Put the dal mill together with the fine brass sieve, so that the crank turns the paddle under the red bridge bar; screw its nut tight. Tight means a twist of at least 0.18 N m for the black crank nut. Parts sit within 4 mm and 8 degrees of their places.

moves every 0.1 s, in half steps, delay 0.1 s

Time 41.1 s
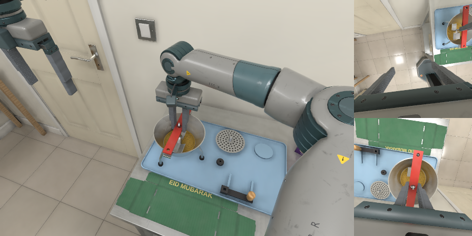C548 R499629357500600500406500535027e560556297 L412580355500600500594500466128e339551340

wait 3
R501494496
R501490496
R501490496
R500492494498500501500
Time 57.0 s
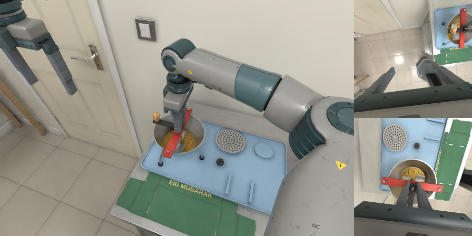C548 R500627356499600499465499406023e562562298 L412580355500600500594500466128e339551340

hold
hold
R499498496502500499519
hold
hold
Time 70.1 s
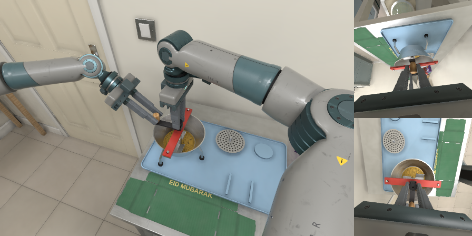C548 R499622357501600499440500420027e560557298 L482623363574562473535500594026e352578351

R499502498504642501500
R500502500504642501500
R500502500504642501500e496478495
R500502500503642501500
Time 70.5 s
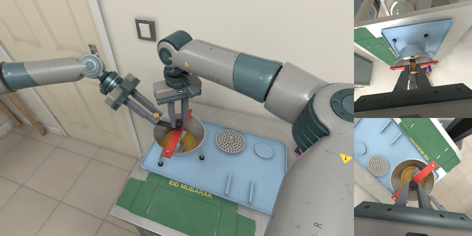C548 R499622357501600500403501478027e560555297 L481623363574562473535500594026e352578351

R500502500503642501500
R500502500503642501500
R500502500503642501500
R501502497503642501500e490474497
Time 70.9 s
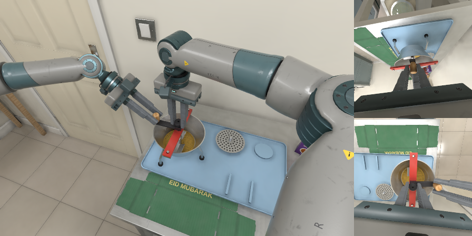C548 R499622357501600500416501555027e559550296 L481623363574562473535500594026e352578351

R501502497503642501500
R501502497503642501500
R499502498503640501500
R499502498503640501500
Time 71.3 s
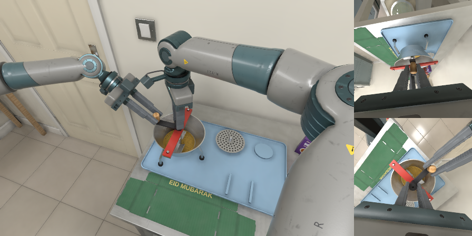C548 R499622357500600500492500600027e557544295 L481623363574562473535500594026e352578351

R499502498502634499500
R501502497502598499500
hold
R501502497
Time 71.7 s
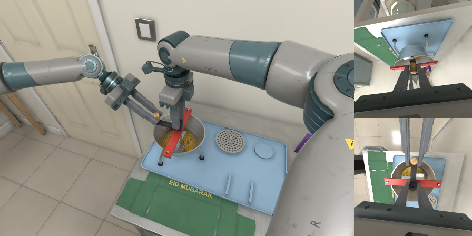C548 R499622357501600500550500587027e555541294 L481623363574562473535500594026e352578351

hold
hold
hold
R501498497500500500500
hold
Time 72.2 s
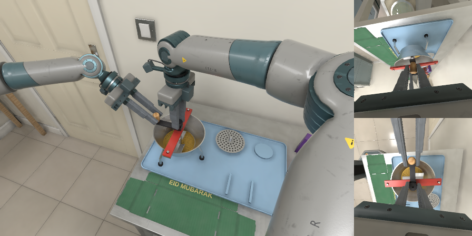C548 R499622357501600500552500585027e555540294 L481623363574562473535500594026e352578351

hold
hold
R501500497502454499515
R501502497502408499511
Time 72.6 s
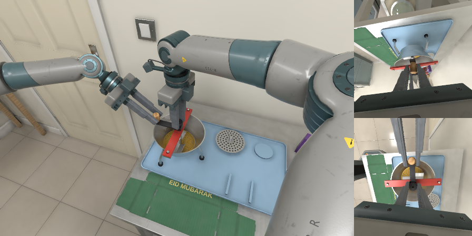C548 R499622357501600500551500586027e555540295 L481623363574562473535500594026e352578351

R501502497500372500500
R501500497500358500500
R501498497500354500500
R501498497500354500500
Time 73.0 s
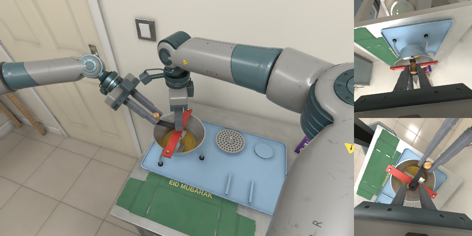C548 R499623357501600500484500599038e557545295 L481623363574562473535500594026e352578351

R501498497500354500500
R501500497500354500500
R501498497500354500500e505528507
R501498497499354498500
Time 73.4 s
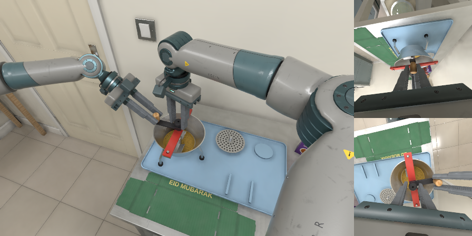C548 R499623357500600501416500554038e559551296 L481623363574562473535500594026e352578351

R503498497499354498500
R501498497499354498500
R503500497500354500500
R501498497500354500500
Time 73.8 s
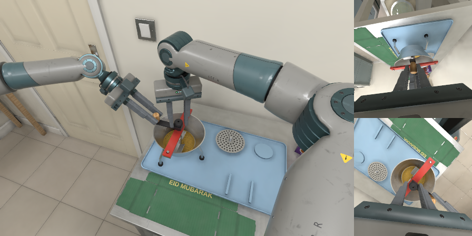C548 R499623357501600500403501474038e560554297 L481623363574562473535500594026e352578351

R501498497500354500500
R501498496499354498500e498520507
R501498496499354498500
R501498497499354498500
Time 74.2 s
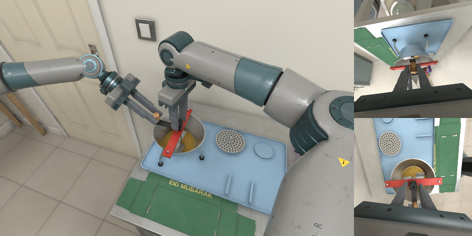C548 R499623357501600501455501411038e561559298 L482623363574562473535500594026e352578351

R501500497497354499500
R501498497497354499500
R501498497497352499500
R501498497500352500500e499516504
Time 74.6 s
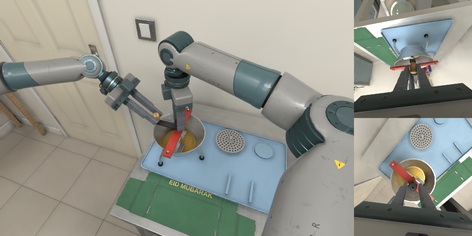C548 R499623357501600500545500411038e561562299 L481623363574562473535500594026e352578351

R501500497500354500500
R501498497500354500500
R501498497499354498500
R501498497499354498500
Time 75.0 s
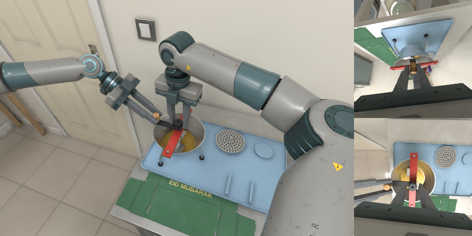C548 R499623357500600501593500464038e561564299 L482623363574562473535500594026e352578351

R501500497499354498500
R501498497499362498500
R501498496500400500500
R501498496500444500500
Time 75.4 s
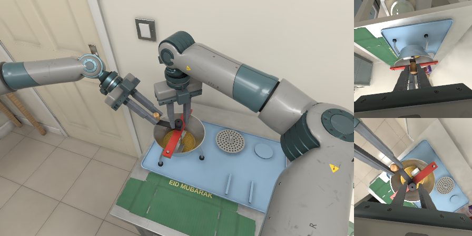C548 R499623357501600501590499543038e561567299 L481623363574562473535500594026e352578351

hold
R501498497
hold
hold
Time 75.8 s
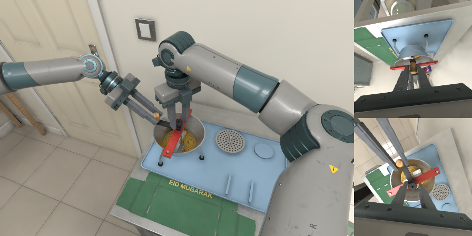C548 R499623357500600501582499557038e561567299 L481623363574562473535500594026e352578351

R501498497500548500462e496492501
R501498497500594500500
R501498497501630502500
R501498497503640501500
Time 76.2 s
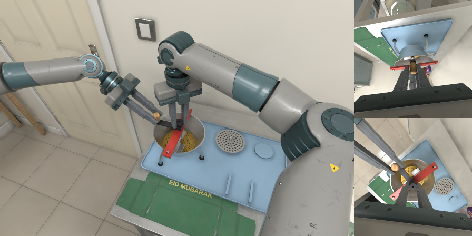C548 R499623357501600500596499529026e561566299 L481623363574562473535500594026e352578351

R501498497503644501500
R501498497501646502500
R501498497501648502500e497484499
R501498497501646502500
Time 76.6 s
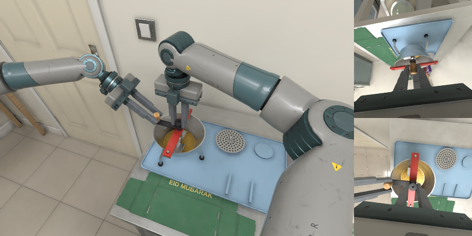C548 R499623357501600500587500450026e561565299 L482623363574562473535500594026e352578351

R501498497503646501500
R501498497503646501500
R501498497503646501500
R499498498503646501500
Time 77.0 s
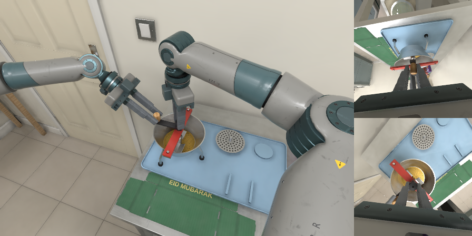C548 R499623357500600500521500402026e561562298 L481623363574562473535500594026e352578351

R499498498502648499500e495480498
R501498497502648499500
R501498497502646499500
R501498497502646499500
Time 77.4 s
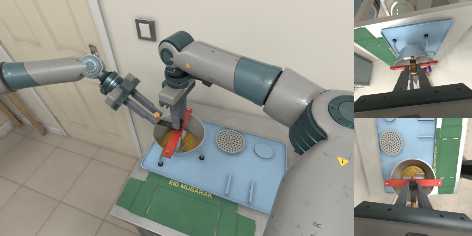C548 R499623357500600500441500419026e560558298 L481623363574562473535500594026e352578351

R501498497502646499500
R501500497502646499500
R501500497502646499500e494476496
R501498497502646499500
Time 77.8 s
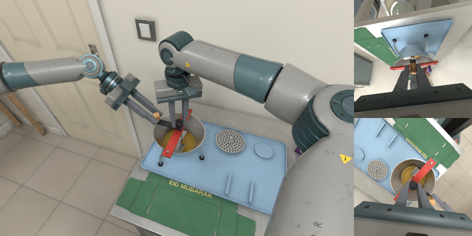C548 R499623357500600500401500489026e560555297 L481623363574562473535500594026e352578351

R501498497502648499500
R501498497502648499500
R501498497503646501500
R501498497503646501500
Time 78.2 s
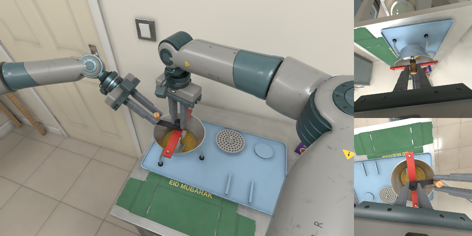C548 R499623357501600500426501567026e559551296 L481623363574562473535500594026e352578351

R501498497503646501500
R501498497503646501500e488470496
R501498497503646501500
R501498497502640499500
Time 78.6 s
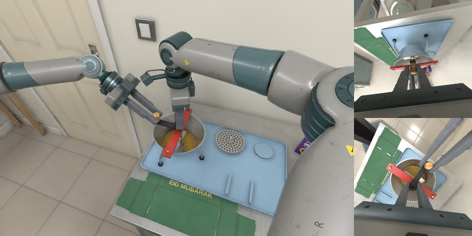C548 R499623357500600500500500600026e558546295 L482623363574562473535500594026e352578351

R501498497502600499500
R501498497502556499500
hold
hold
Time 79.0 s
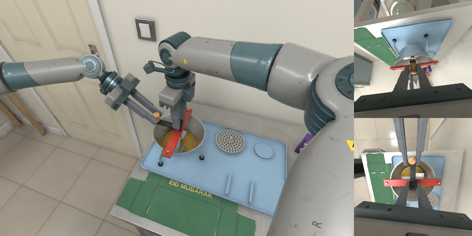C548 R499623357501600500551499586026e556542294 L481623363574562473535500594026e352578351

hold
hold
R501498497500454500515
R501498497500406500512
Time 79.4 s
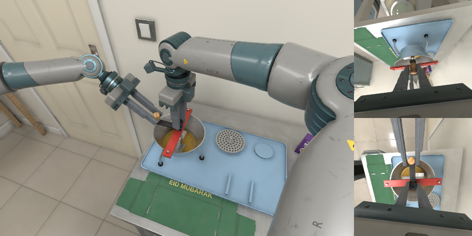C548 R499623357501600500551499586026e556542294 L481623363574562473535500594026e352578351

R501498497500370500500
R501498497500358500500
R501498497499356498500
R501498497499354498500
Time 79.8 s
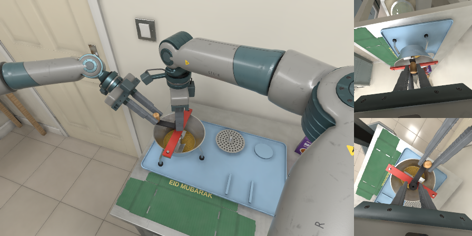C548 R499623357500600500483500599038e558546295 L482623363574562473535500594026e352578351

R501498497500354500500e503528509
R501498497500354500500
R501498497500354500500
R501498497500354500500
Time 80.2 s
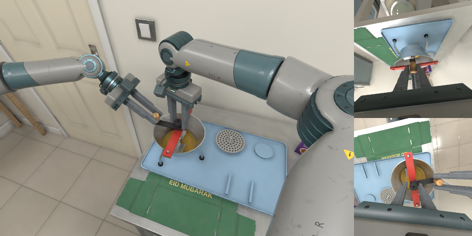C548 R499623357500600500416500554038e559551296 L481623363574562473535500594026e352578351

R501498497499354498500
R501498497500354500500
R501498496500354500500
R501498497500354500500
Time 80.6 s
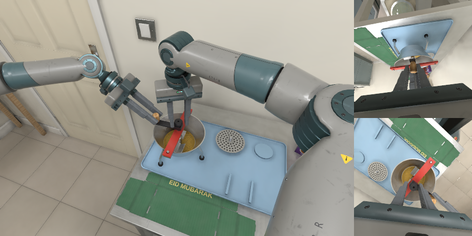C548 R499623357501600500404501474038e560555297 L481623363574562473535500594026e352578351

R501498497499354498500e498520507
R499498498499354498500
R499498498499354498500
R501498496499354498500
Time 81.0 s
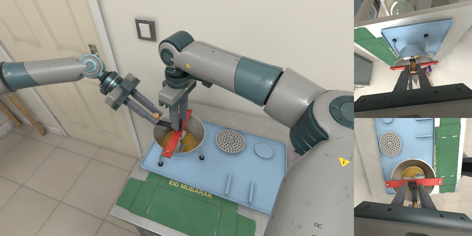C548 R499623357501600501455501411038e561558298 L482623363574562473535500594026e352578351

R501498496498354501500
R501498497498354501500
R501498497499354498500
R501498497499354498500e496514506
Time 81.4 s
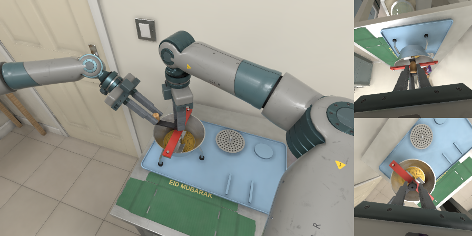C548 R499623357500600500536500407038e561562298 L481623363574562473535500594026e352578351

R501498497499354498500
R499498498499354498500
R499498498500354500500
R501498497500352500500
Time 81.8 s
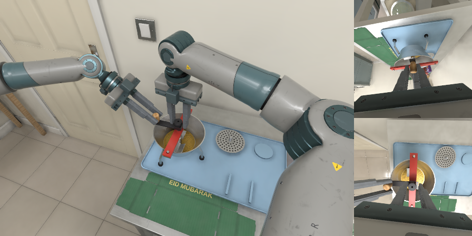C548 R499622357501600501593500464038e561564299 L481623363574562473535500594026e352578351

R501498497497352499500
R501498496499360498500
R501498496499400498500
R501498497500446500500
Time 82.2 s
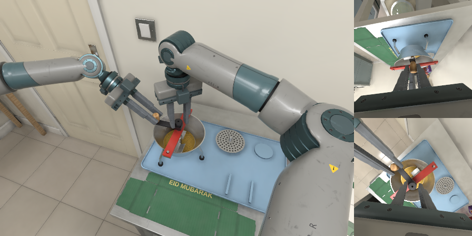C548 R499623357501600500587499549038e561567299 L481623363574562473535500594026e352578351

hold
hold
hold
hold
R501498496500546500462e496490501
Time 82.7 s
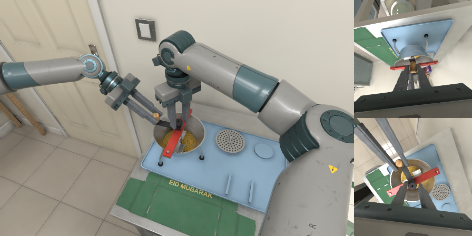C548 R499622357500600500582499557038e561568299 L482623363574562473535500594026e352578351

R501498496500592500500
R501498497502628499500
R501498497503642501500
R501498497503646501500
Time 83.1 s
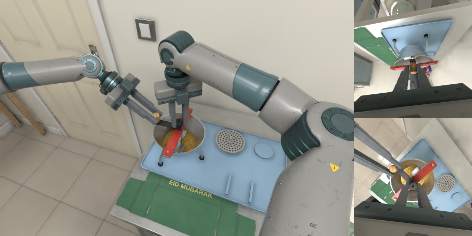C548 R499623357501600500598499520026e561566299 L481623363574562473535500594026e352578351

R501498497501646502500
R501498497501646502500
R501498497501646502500e497484499
R501498497503646501500
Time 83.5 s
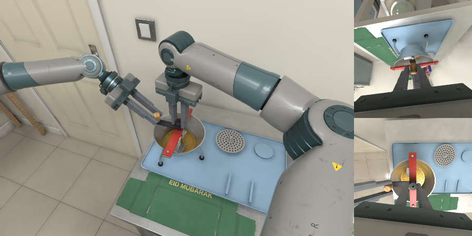C548 R499623357501600500581500441026e561564299 L481623363574562473535500594026e352578351

R501498497502648499500
R501498497502648499500
R501498497503646501500
R501498497503646501500
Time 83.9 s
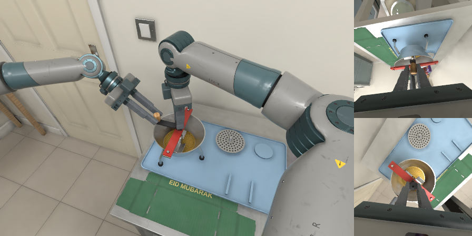C548 R499623357501600500510500401025e561561298 L481623363574562473535500594026e352578351

R501498497503646501500e497482497
R501498497503646501500
R501500497502646499500
R501500497502646499500
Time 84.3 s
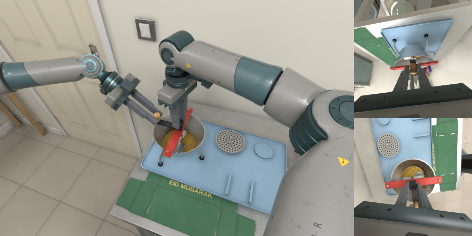C548 R499623357500600500433500426025e560558298 L482623363573562473535500594026e352578351

R501500497502646499500
R501500497503648501500
R501500497503648501500e496476495
R501500497502646499500
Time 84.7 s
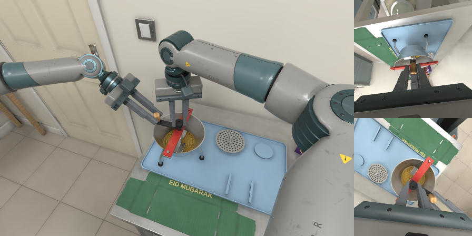C548 R499623357500600500400500500025e560555297 L481623363574562473535500594026e352578351

R501500496502646499500
R501500496502646499500
R501500496502646499500
R501500497503646501500
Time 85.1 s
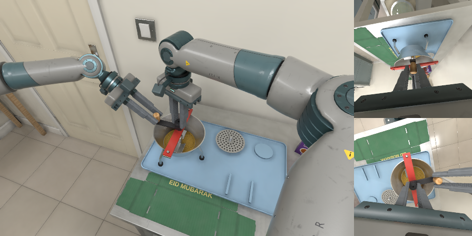C548 R499623357501600500441500581025e559549296 L481623363574562473535500594026e352578351

R501500497501646502500e488470496
R499500498501646502500
R499498498500640500500
R499498498502600499500
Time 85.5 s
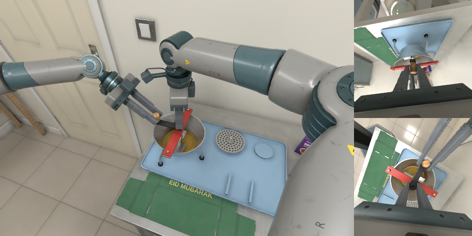C548 R499623357500600500510500600025e558545295 L482623363574562473535500594026e352578351

R501498497502556499500
R501498497
hold
hold
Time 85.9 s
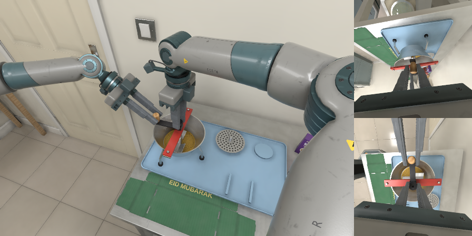C548 R499623357500600500552500586025e556542294 L481623363574562473535500594026e352578351

hold
R501498497500454500514
R501498497500408500513
R501498497500372500500
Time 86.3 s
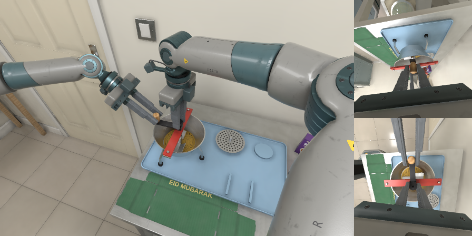C548 R499623357500600500547500588037e556542295 L481623363574562473535500594026e352578351

R501498497500358500500
R501498497500354500500
R501498497499354498500
R501498497502354499500
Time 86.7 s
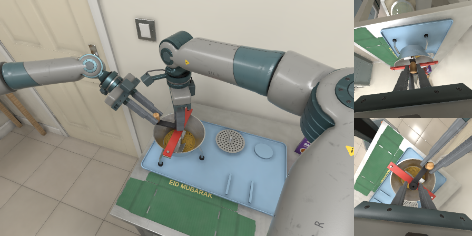C548 R499623357500600500473500596038e558548296 L482623363574562473535500594026e352578351

R501498497500354500500
R501500497500354500500
R501500496499354498500e501526508
R501498497500354500500
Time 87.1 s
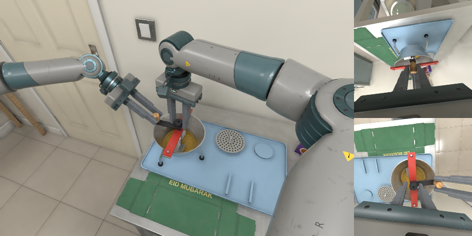C548 R499623357500600500411500545038e560553297 L481623363574562473535500594026e352578351

R501498496500354500500
R499498498500354500500
R501498497500354500500
R501498497499354498500e498520507
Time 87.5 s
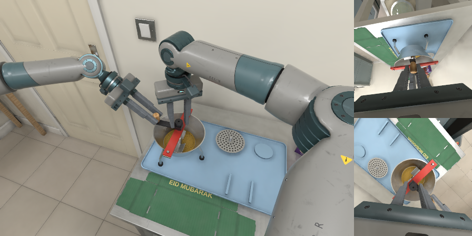C548 R499623357500600501407501464038e560557297 L481623363574562473535500594026e352578351

R501498497499354498500
R499498496499354498500
R499500496500354500500
R499498498498354501500
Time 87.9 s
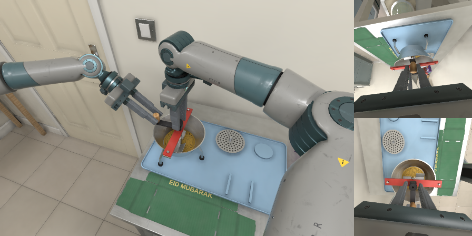C548 R499623357501600501464501407038e561560298 L481623363574562473535500594026e352578351

R501498497499354498500
R501498497499354498500
R501498497499352498500e496514506
R501498497499352498500
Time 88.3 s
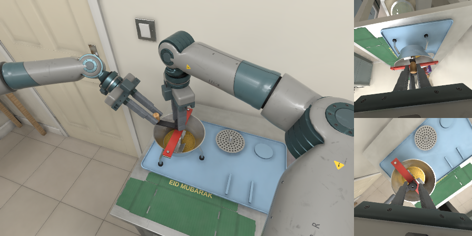C548 R499623357501600501545500411038e561563299 L482623363574562473535500594026e352578351

R501498497499354498500
R501498496498354501500
R501500496497354499500
R501498497499354498500
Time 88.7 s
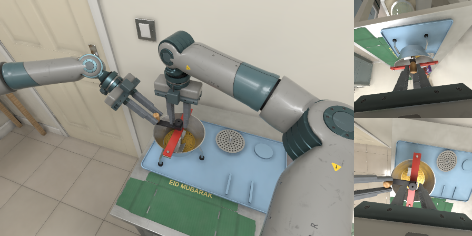C548 R499623357501600501597500474038e561565299 L481623363574562473535500594026e352578351

R501498497500362500500
R501498497500400500500
R501498497500444500500
hold
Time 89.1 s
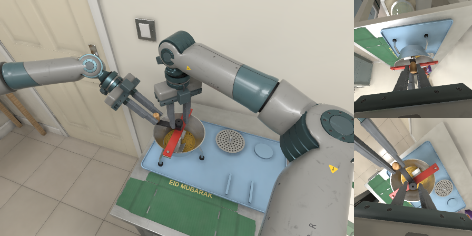C548 R499623357500600500587500549038e561568299 L481623363574562473535500594026e352578351

hold
hold
hold
R501500496500548500462e496492501
